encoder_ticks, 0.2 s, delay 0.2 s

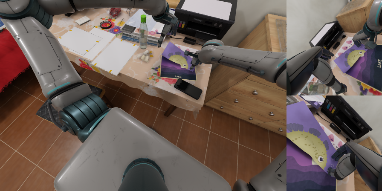R joints 123 8 42 85 -78 -42 82, 637 14 776, 1 1 -100, 99 14 1, 31, tips 15 24 122, 21 71 123, 4 71 123, -13 71 120, -28 73 108. L joints 153 51 37 110 -64 -57 53, 563 191 928, 3 -1 -100, -98 20 -3, 93, tips 15 10 122, 21 -103 119, 4 -105 123, -12 -106 120, -28 -102 98. Torso joints 632. Camera 100 33 1266, 35 23 -91, 55 -84 0
3447,2142,2529,3015,1163,1566,2981,31,15,24,122,21,71,123,4,71,123,-13,71,120,-28,73,108,3784,2625,2472,3296,1324,1404,2645,93,15,10,122,21,-103,119,4,-105,123,-12,-106,120,-28,-102,98,632

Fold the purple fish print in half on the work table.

3443,2139,2526,3012,1160,1570,2984,31,15,24,122,21,70,123,4,71,123,-13,71,120,-28,73,108,3782,2624,2472,3293,1324,1405,2644,93,15,10,122,21,-103,119,4,-106,122,-13,-106,119,-28,-101,98,632
